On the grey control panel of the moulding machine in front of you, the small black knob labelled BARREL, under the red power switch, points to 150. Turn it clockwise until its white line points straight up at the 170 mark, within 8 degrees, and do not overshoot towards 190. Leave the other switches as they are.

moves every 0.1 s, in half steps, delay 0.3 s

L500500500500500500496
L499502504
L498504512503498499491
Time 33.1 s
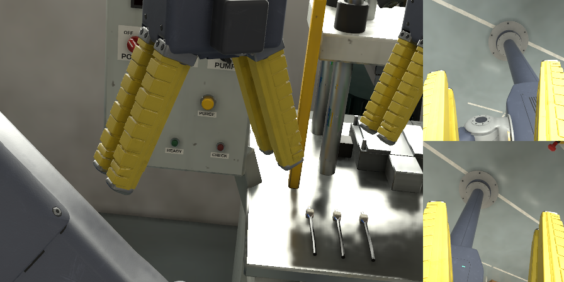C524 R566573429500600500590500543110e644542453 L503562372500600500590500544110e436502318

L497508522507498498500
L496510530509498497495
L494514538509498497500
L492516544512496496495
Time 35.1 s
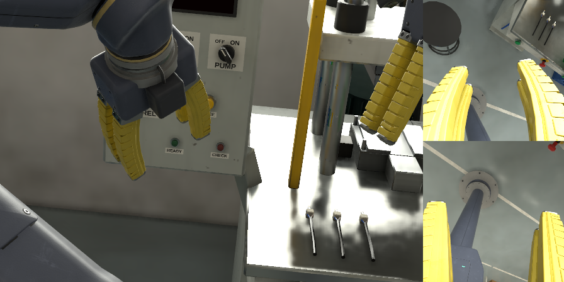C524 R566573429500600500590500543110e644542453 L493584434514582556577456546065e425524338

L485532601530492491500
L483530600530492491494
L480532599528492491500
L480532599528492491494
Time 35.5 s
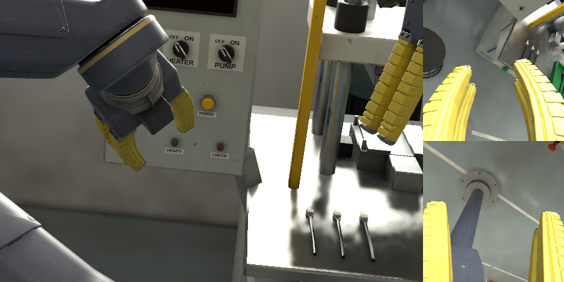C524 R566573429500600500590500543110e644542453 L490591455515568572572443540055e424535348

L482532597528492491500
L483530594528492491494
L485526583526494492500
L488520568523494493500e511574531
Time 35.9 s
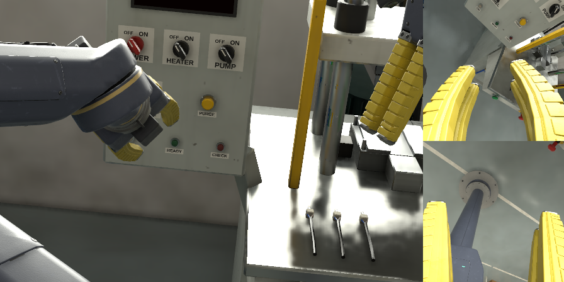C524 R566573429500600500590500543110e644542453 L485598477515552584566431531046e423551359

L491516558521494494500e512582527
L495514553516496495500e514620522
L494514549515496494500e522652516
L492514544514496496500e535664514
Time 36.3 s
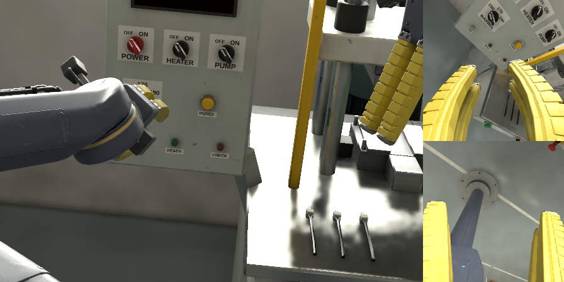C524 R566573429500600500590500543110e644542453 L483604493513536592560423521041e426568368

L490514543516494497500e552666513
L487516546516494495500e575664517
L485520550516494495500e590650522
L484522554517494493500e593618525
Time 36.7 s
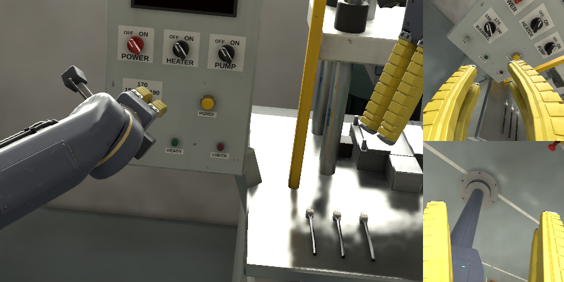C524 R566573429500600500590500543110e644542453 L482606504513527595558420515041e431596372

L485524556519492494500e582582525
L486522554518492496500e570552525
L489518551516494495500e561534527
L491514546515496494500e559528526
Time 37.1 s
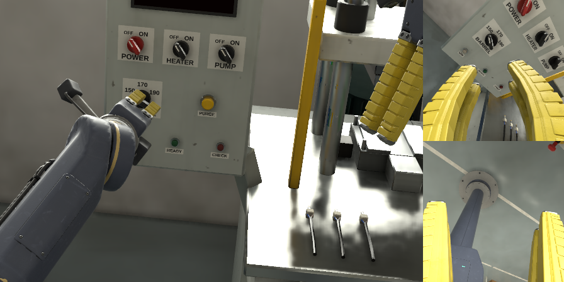C524 R566573429500600500590500543110e644542453 L478611515510516598554416508041e447624377

L494512538512496496500e558524523
L494512532509496497500e550518521
L496508526507496498500
L496506518505496497500
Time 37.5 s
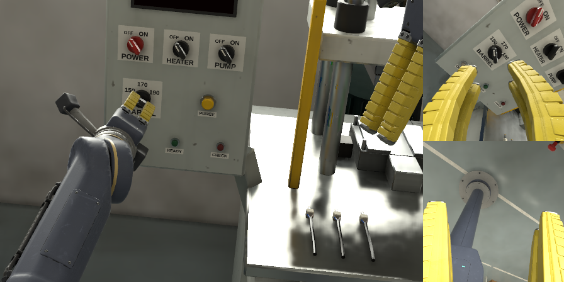C524 R566573429500600500590500543110e644542453 L476615525508505600551414500041e459632382

hold
hold
hold
hold
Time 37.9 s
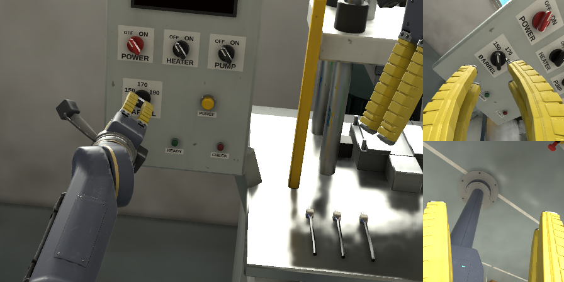C524 R566573429500600500590500543110e644542453 L475616530506500600549413497041e467633386

L503500505500500500489
L504498508e512500508
L506496513e515496511
L509496518e516492516
L509496522502502501500e515484520
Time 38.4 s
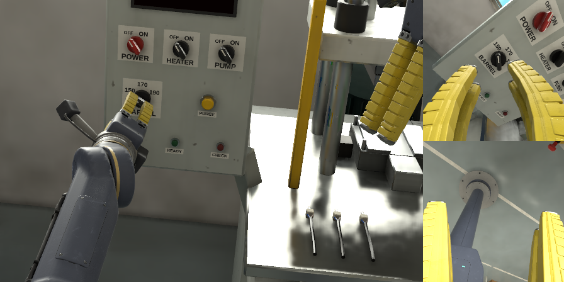C524 R566573429500600500590500543110e644542453 L475616530505500600549413498041e468634387

L508498526e512478521
L508500528e511472523
L508498528
L505500529
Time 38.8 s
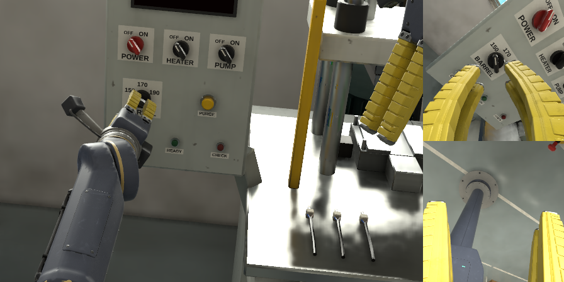C524 R566573429500600500590500543110e644542453 L477615534506500600549413497032e471632390

L503498528
L502498526
L501498522
L499498515
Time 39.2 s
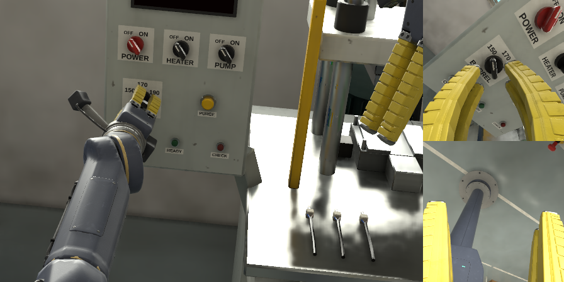C524 R566573429500600500590500543110e644542453 L478615540506499600549413496032e473625395

L499500510
hold
hold
hold
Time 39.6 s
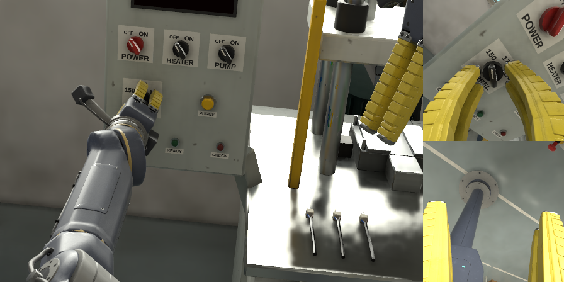C524 R566573429500600500590500543110e644542453 L479615545506499600549413496032e474618399

hold
L500500500499500502468
hold
L500500500
hold
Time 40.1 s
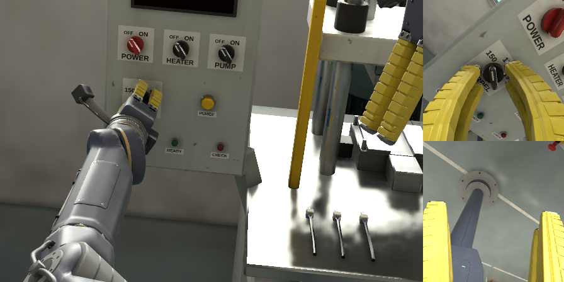C524 R566573429500600500590500543110e644542453 L479615545506499600550413496032e474616400

hold
hold
hold
hold
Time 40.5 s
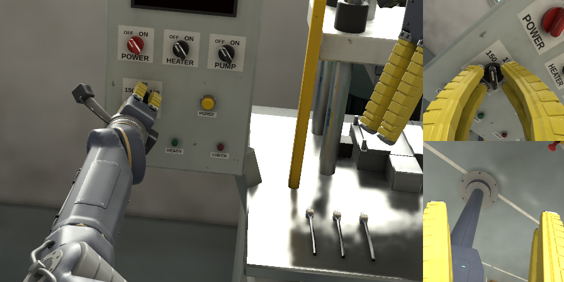C524 R566573429500600500590500543110e644542453 L479615545506500600550414497015e474616400

hold
hold
hold
L499500502501500504500
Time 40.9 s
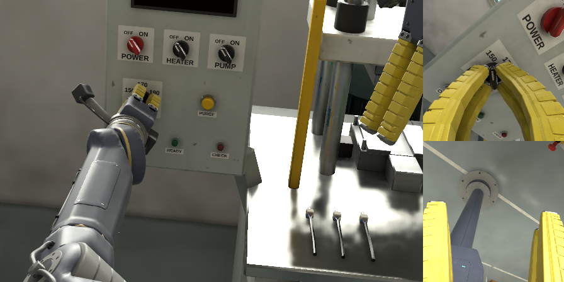C524 R566573429500600500590500543110e644542453 L479615545506500600550414496007e474616400

L499500502501500511500
L499500502501500515500
L500500500501500517500
L500500500501500522500
L500502500502500526500
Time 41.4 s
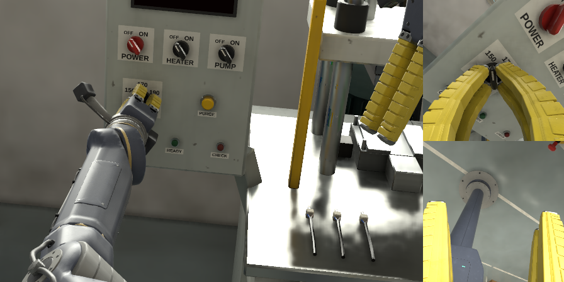C524 R566573429500600500590500543110e644542453 L479615545506500600554416496007e474616400

L500502500501500528500
L500502500503500530500
L500502500503500530500
L499502502502500532500
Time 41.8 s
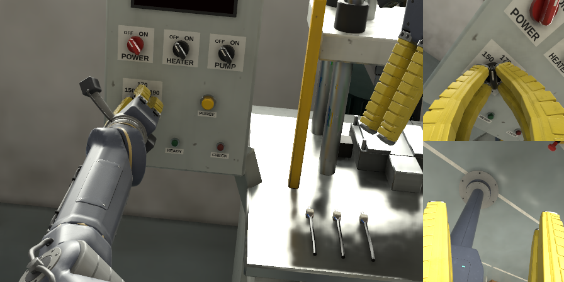C524 R566573429500600500590500543110e644542453 L478615545507500600568427495007e474616400

L499502502501500534500
L500502500503500535500
L500502500503500535500
L499502502502500532500
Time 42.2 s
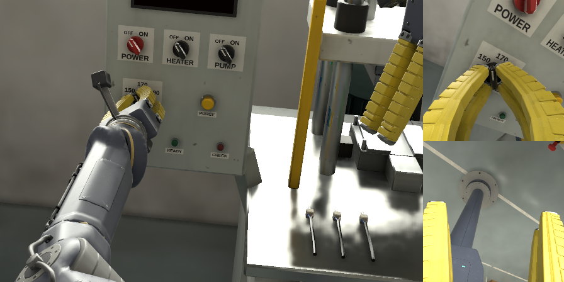C524 R566573429500600500590500543110e644542453 L478615545507500600583445494007e473615400

L499502502502498532500
L500502500503498530500
L500502500501500528500
L500502500502500526500
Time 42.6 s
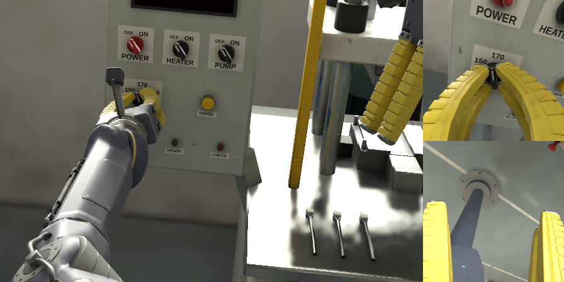C524 R566573429500600500590500543110e644542453 L478615545507500600594468494007e473614400

L499502502503500524500
L499502502502500520500
L500502500501500515500
L500504500501500511500
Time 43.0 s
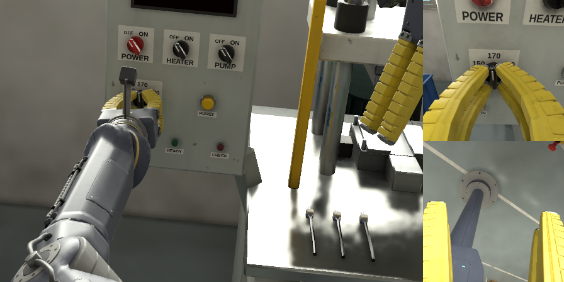C524 R566573429500600500590500543110e644542453 L478615545506500600599488494007e473615400

L500504500500500506500
hold
hold
L500500500500500500500
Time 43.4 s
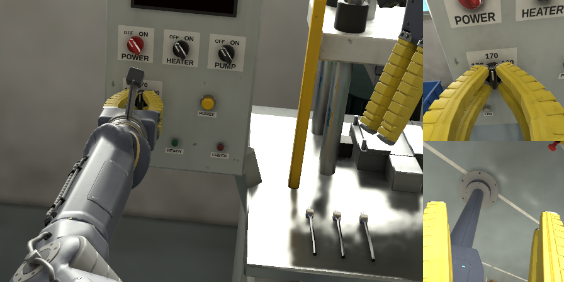C524 R566573429500600500590500543110e644542453 L478615545507499600600499493007e472614400

hold
hold
hold
L500500500500500500529
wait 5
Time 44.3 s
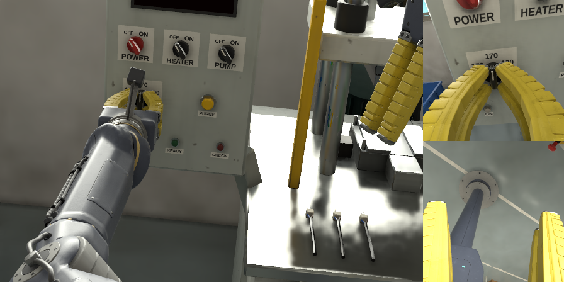C524 R566573429500600500590500543110e644542453 L478615545506499600600500494007e472614400

hold
hold
hold
L499502496
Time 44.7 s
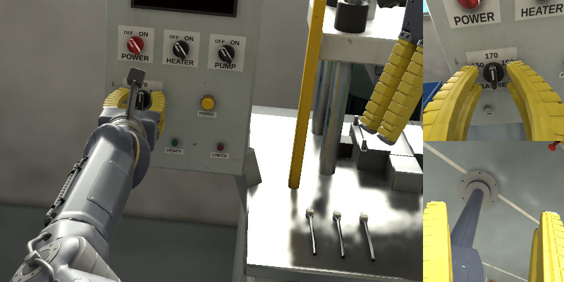C524 R566573429500600500590500543110e644542453 L478615545506499600600500494036e472614400

L499502491
L498504480
L499502472500500500514
L496500463501500498500
L498500455501500498524
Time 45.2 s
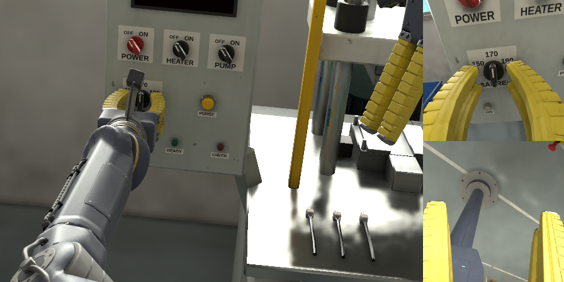C524 R566573429500600500590500543110e644542453 L478615544506499600600500494036e472616399

L496500448500500494500
L495498446499500489500
L494498443499500483500
L494500441499502477500e494556454
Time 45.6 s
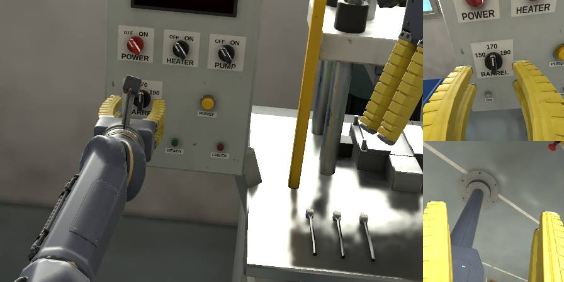C524 R566573429500600500590500543110e645542453 L478616535506500600600498494060e467625392

L494500441499502472500
L494500441498500468500
L497502446498500468500
L498502451500500468500
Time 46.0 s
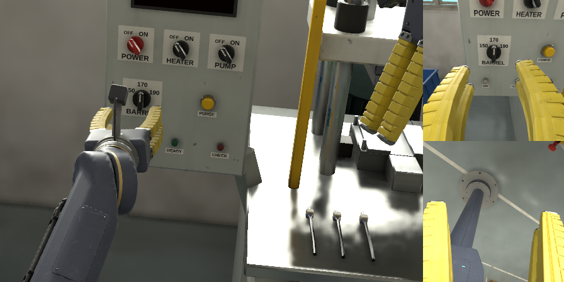C524 R566573429500600500590500543110e645542453 L477615522506500600599484494061e464637382

L498500457499500470500
L499500464498500474500e515532475
L500500475498500480500e514524484
L501502484500500487500
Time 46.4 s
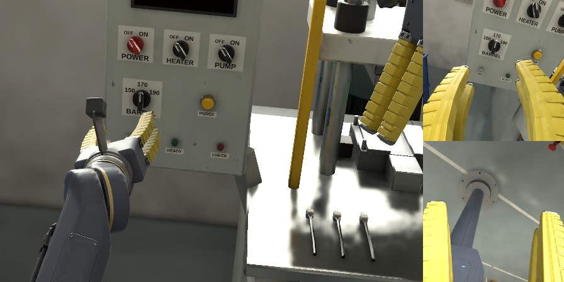C524 R566573429500600500590500543110e645542453 L476616510506500600592461494061e465647373

L501500492500500494500
L501500498
hold
hold
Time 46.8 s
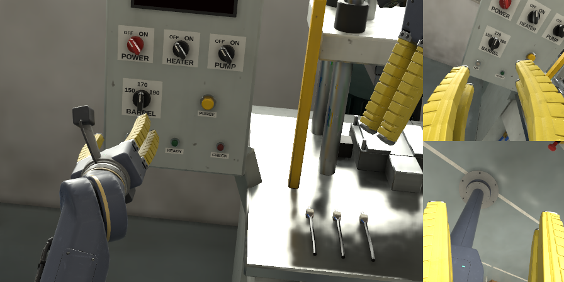C524 R566573429500600500590500543110e645542453 L476616505506500600586450495061e467652369

hold
hold
hold
hold
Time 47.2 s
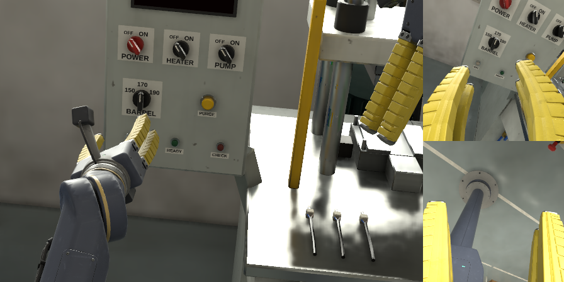C524 R566573429500600500590500543110e644542453 L476615505506500600586449495061e467653369

hold
hold
hold
hold
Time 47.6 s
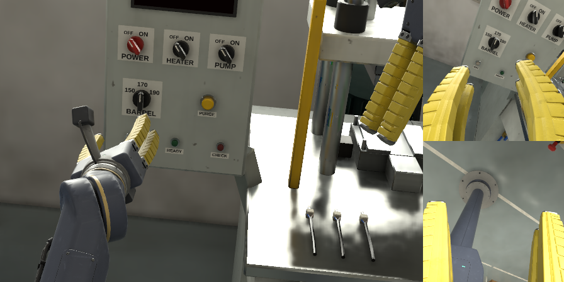C524 R566573429500600500590500543110e644542453 L476615505506500600586449495061e467653369

done
